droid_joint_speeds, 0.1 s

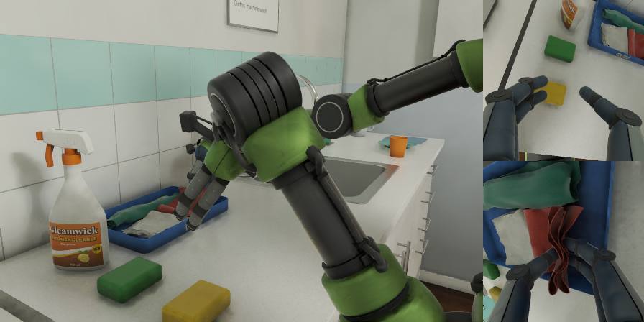R joints 24 58 30 65 -95 80, 757 -346 51, 17 39 -90, -20 -88 -42, 0, tips 0 -10 146, 12 6 148, -12 6 147. L joints -6 16 130 49 -100 111, 558 69 181, 54 -20 -82, -9 -98 18, 44, tips 0 31 145, 12 -30 147, -12 -30 147. Torso joints 610. Base. Camera 333 561 381, 30 -92 -24, -95 -31 1

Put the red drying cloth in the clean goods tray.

[0.01, 0.02, -0.07, 0.01, 0.01, -0.05, 1.00, 0.000, 0.000, 0.000, 0.000, 0.000, 0.000, 0.000, 0.000, 0.000, 0.00, 0.00, 0.00, 0.00, 0.00, 0.00, 0.65, 0.000, 0.000, 0.000, 0.000, 0.000, 0.000, 0.000, 0.000, 0.000, 0.000, 0.000, 0.000, 0.00]
